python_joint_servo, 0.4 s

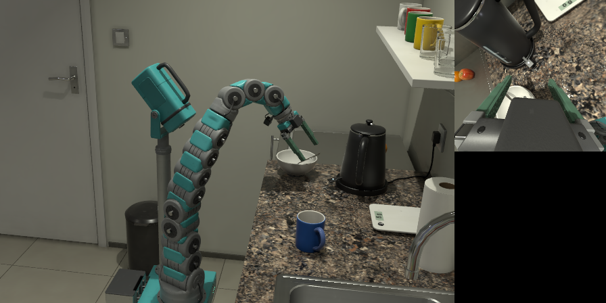R joints -65 0 8 8 -51 37 63, 474 131 1048, 60 5 -80, -45 -80 -39, 80. Torso joints 209. Camera 451 -1641 1722, -14 92 -37, 99 15 2
arm.servo_j([-1.130, -0.006, 0.138, 0.147, -0.885, 0.650, 1.093])
arm.gripper.move(0.080)
torso.move(0.209)

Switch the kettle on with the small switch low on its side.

finish()
